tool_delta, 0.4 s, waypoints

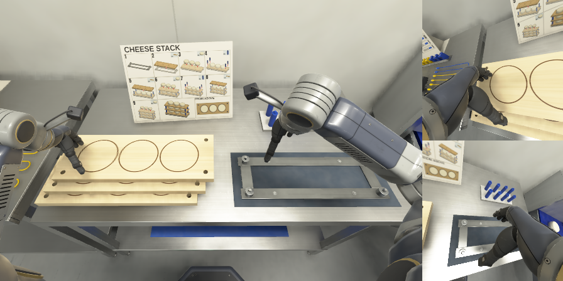R 171 433 334, -13 99 -8, 48 14 86, 96, tips 15 -17 120, 21 106 124, 4 107 125, -13 107 121, -28 105 102. L -379 488 331, 14 99 -8, 48 -14 -86, 96, tips 15 17 121, 21 -106 124, 4 -107 125, -13 -108 121, -28 -105 102. Base. Head 0 52. Camera 637, 0 78 62, 100 0 0

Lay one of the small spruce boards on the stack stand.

R549487510506507532500t500507503i500498501m500498500r500500500l500500500 L494486490494506469500t500493502i500501501m500502500r500500500l500500500 B500500500 E501500
